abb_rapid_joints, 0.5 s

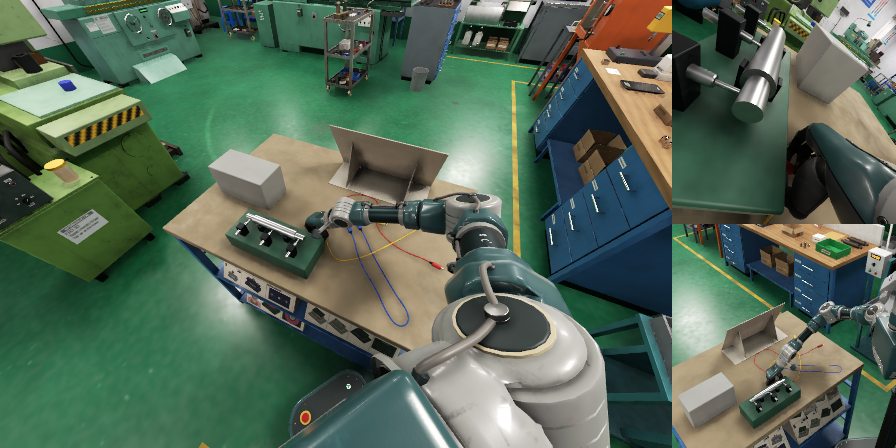R joints 48 53 -79 85 54 -29 26, 565 -213 -4, -3 9 -100, 95 32 0, 3, tips 18 33 106, 18 59 108, 6 44 66, -10 41 59, -21 41 53. Torso joints 823. Base. Head -30 52. Camera 118 -42 687, 53 -30 -79, -50 -87 0
MoveAbsJ [48.3,52.9,-79.1,85.0,54.1,-28.9,26.4], vmax, fine, tool0;
g_MoveTo 3.0;
Set_thumb [17.8,33.3,106.1];
Set_index [18.4,58.5,107.7];
Set_middle [6.2,44.1,65.7];
Set_ring [-9.7,40.6,58.6];
Set_little [-21.4,40.7,53.2];
Set_torso [823.3];
Set_base [0.0,0.0,0.0];
Set_head [-29.9,52.1];

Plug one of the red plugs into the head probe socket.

MoveAbsJ [49.8,54.1,-78.8,86.9,55.8,-31.1,25.5], vmax, fine, tool0;
g_MoveTo 0.0;
Set_thumb [17.8,35.0,104.5];
Set_index [19.3,53.5,105.6];
Set_middle [6.2,44.6,65.2];
Set_ring [-10.2,41.5,57.5];
Set_little [-21.1,40.7,53.2];
Set_base [-0.1,0.0,0.0];
Set_head [-29.8,52.0];
